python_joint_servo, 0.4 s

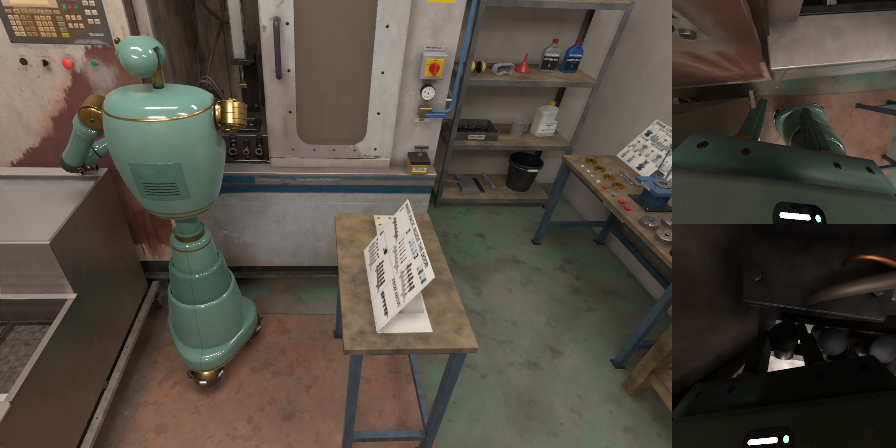R joints 61 -11 -60 52 61 -92 60, 561 80 1046, 33 12 -94, 34 -94 0, 37. L joints 12 42 -38 138 69 -118 78, 321 189 1034, 32 -10 -94, -31 -95 0, 46. Torso joints 497. Base. Camera -1435 -532 1991, 79 -6 -61, -5 -100 3
right.servo_j([1.060, -0.183, -1.054, 0.903, 1.063, -1.612, 1.054])
right.gripper.move(0.037)
left.servo_j([0.204, 0.734, -0.657, 2.408, 1.208, -2.067, 1.361])
left.gripper.move(0.046)
torso.move(0.497)
base.move(0.000, 0.000, 0.000)

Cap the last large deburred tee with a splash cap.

right.servo_j([1.061, -0.184, -1.055, 0.901, 1.062, -1.610, 1.053])
right.gripper.move(0.052)
